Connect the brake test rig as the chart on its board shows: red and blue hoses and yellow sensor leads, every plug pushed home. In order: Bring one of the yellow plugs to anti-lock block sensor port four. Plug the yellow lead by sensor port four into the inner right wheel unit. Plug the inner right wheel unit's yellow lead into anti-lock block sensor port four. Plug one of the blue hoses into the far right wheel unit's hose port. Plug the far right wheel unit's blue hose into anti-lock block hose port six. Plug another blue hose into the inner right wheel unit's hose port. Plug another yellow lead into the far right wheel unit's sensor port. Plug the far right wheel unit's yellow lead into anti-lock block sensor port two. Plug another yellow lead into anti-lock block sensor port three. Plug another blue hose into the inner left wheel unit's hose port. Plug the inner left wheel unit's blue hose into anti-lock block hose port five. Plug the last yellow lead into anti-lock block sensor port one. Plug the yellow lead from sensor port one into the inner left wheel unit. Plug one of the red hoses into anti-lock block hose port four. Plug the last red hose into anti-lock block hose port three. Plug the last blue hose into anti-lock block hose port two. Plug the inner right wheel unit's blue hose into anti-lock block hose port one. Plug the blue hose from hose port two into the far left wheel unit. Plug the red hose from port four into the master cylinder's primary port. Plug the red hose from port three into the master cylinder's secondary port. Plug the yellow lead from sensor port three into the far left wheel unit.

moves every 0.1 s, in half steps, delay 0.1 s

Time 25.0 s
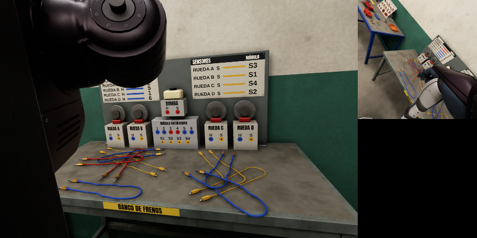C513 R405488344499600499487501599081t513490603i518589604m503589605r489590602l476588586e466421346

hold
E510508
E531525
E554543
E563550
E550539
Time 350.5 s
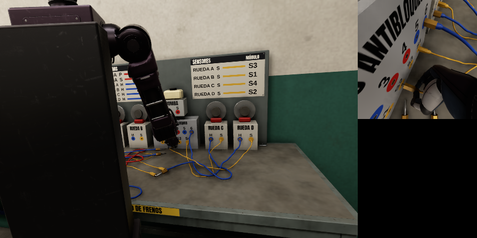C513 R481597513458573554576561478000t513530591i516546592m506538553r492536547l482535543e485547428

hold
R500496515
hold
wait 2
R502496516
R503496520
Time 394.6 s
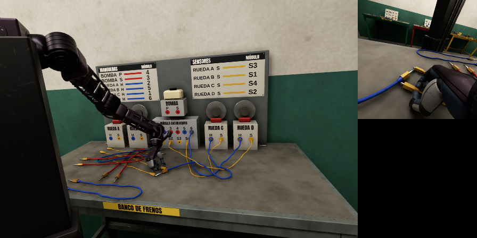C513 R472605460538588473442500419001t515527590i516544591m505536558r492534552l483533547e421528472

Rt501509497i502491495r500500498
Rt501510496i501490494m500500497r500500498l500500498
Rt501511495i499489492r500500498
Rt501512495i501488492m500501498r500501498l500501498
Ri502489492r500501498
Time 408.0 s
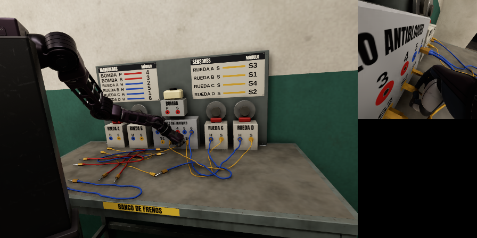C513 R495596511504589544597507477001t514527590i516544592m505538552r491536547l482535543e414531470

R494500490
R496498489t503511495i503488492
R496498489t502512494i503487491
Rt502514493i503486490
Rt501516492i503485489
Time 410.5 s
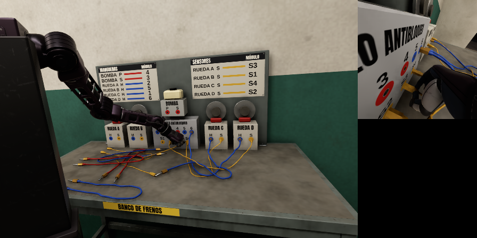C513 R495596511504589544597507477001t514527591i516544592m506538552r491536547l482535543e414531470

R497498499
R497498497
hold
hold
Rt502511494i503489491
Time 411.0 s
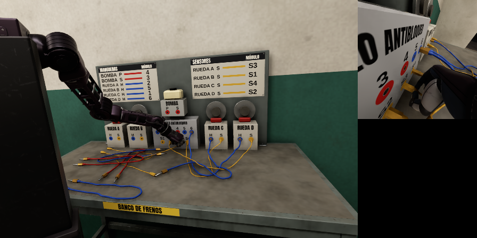C513 R495596510504589544597507477001t515527591i516544592m506538552r491536547l482535543e413531470

Rt502507497i502492495
R497498497
Rt501507497
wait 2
Rt500504498i501496497
Rt501500500i500499500
Rt500498500i500502500
Rt500496500i499504500
R497498499t499491500i498514499m500499502r500500501l500500501
Rt498491501i498514499m500498506r500500503l500498504
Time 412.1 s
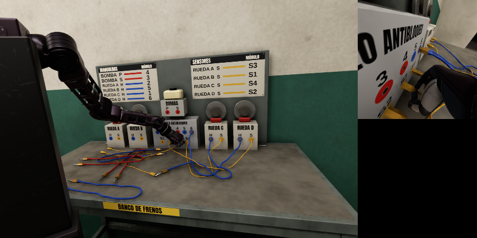C513 R495596510504589544597507477006t516524591i515547592m505538552r491536547l482535543e413531470

Rt499498500i499509499m500499507r500499503l500499503
Rt499503499m500499506r500498505l501498505
Ri500499500m500500505r500499503
Rr500500503l501499503
Rr500500502
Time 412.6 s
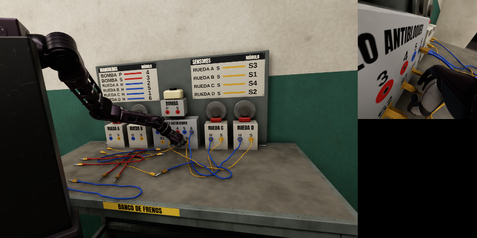C513 R495596510504589544597507477014t514521590i514558592m506536561r491534552l482533548e413531470

Rl500500501
Rr500500501l500500501
R498496496r500500501
R499484492
R496470484
R488464470500506500500r500499501
R479466459500514496500
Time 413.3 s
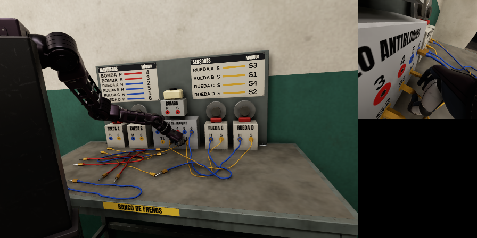C513 R494594509504589544597507477013t514522590i514557592m506536562r491534555l482532550e411531470

R460476449500522494500
R445484445497528493500
R441492450495532493500
R446496463498534494500
R454500478498536496500
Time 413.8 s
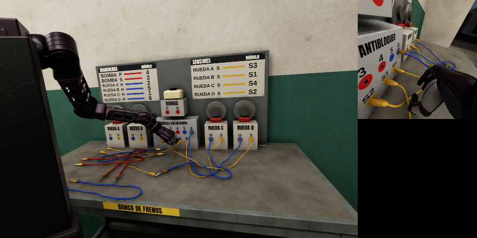C513 R485588497517589541591502458013t514522590i514557592m506536562r491534556l482532550e395527471

R460504486499536498500
R464504495498536501500
R464506497499536503500
R467506498500536500500
R467508498500536500500
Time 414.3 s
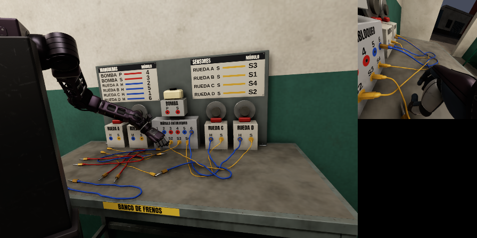C513 R475589494529590533574501433013t514522590i514557592m506536562r491534556l482532550e388518477

R467510505500536500500
R466512512500536500500
R463516519500536500500
R460518525500536500500
R465516525500530500500
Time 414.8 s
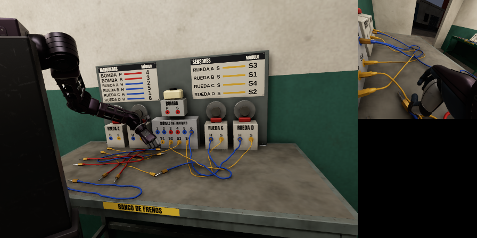C513 R467592496538590523550501413013t514522590i514557592m506536562r491534556l482532550e389521474

R475512519500522500500
R485506510
hold
hold
hold
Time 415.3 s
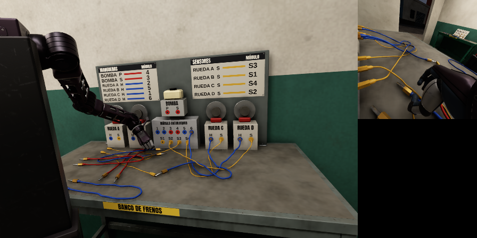C513 R461595500541590516535500406013t514522590i514557592m506536562r491534556l482532550e393522475

R499500498
R499504498500504500500
R501506497498506501500
R502510499498506501500
R502512499498506501500
R502512499496506502500
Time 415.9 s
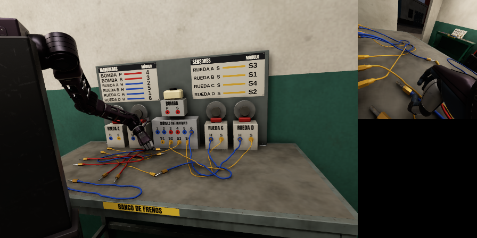C513 R461596500541590514532500405013t514522590i514557592m506536562r491534556l482532550e396523475

R502510499496506502500
R502510499498506501500
R502510499498506501500
R502510499496506502500
R502510499496506502500
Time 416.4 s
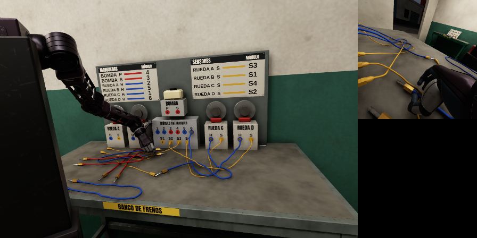C513 R462599501541591509527497404013t514522590i514557592m506536562r491534556l482532550e403525475

R500510500498506501500
R501510497
R501510497
R499510498
R499508498
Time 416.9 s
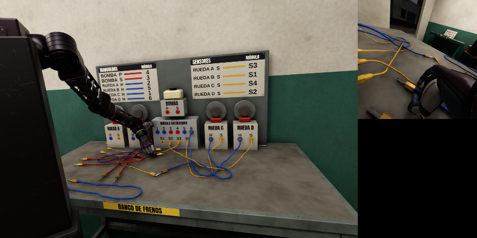C513 R463602501541591506524496403013t514522590i514557592m506536562r491534556l482532550e411526475

R498506496
R499506498
R497506499
R497504499
R498496496
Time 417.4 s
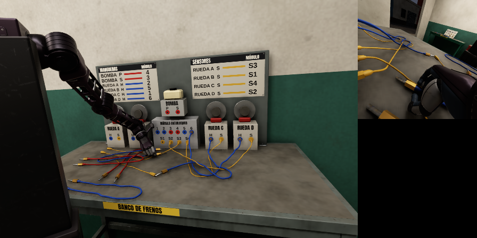C513 R463605501541591507524496403013t514522590i514557592m506536562r491534556l482532550e414527474

hold
hold
hold
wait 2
Rt501505500i501495500
hold
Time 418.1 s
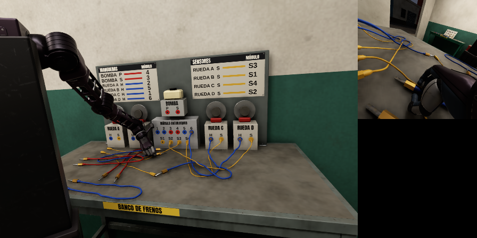C513 R462604501541591506524496403013t514522590i514557592m506536562r491534556l482532550e414527474

R499498498t500504500i500495500
Rt500502500i500495500
Ri501495500
Rt500498500i501495500
Rt500497500i501494500
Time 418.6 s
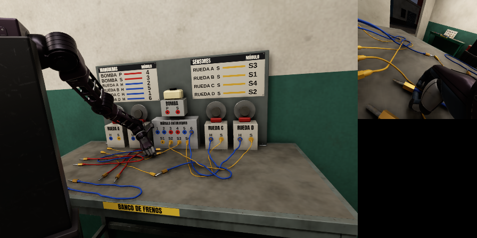C513 R462604501541591506524496403005t515526590i515551592m506536562r491534556l482532550e414527474

Ri500494499
Ri501494499
Ri501494498
Ri501494498
Ri500496499
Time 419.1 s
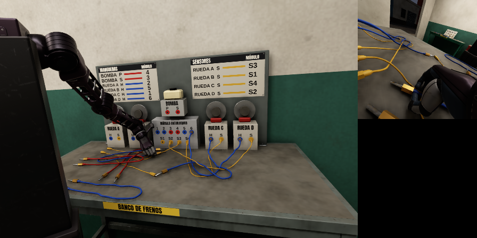C513 R463604501541591506524496403006t514523591i516545593m506536562r491534556l482532550e414527474

Rt500504498i500496497r500500499
Rt501510496i502492494m500500498r500500498l500501498
Rt501514494i503487490m500500497r500500497l501500498
Rt501514494i503486490l501500498
Ri503486490m500500497r500500498l501500498
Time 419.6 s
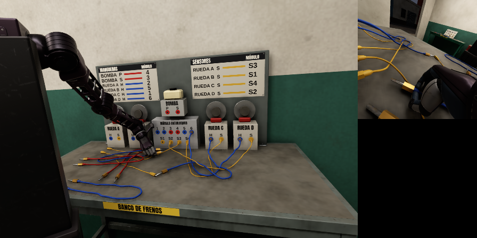C513 R463604501541591506524496403002t515526589i516544593m506536560r491534554l482533548e414527474

Rt501513495i503486490m500500497r500500498
Rr500500498l500500498
R499500498i503485489m500500497r500500498l500500498
Rt501513494r500500498
Rm500500498r500501498l500501498
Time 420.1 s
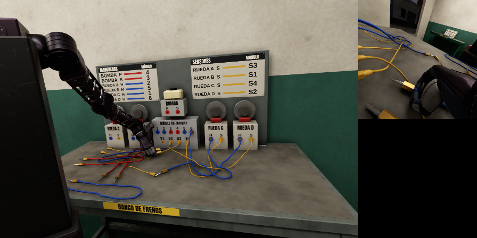C513 R462604501541591506524496403001t515527590i516544593m506537556r491533551l482533546e414527474

R499500498
R498500496498502501500m500501498r500501498
R498500496
hold
R498498496498500501500
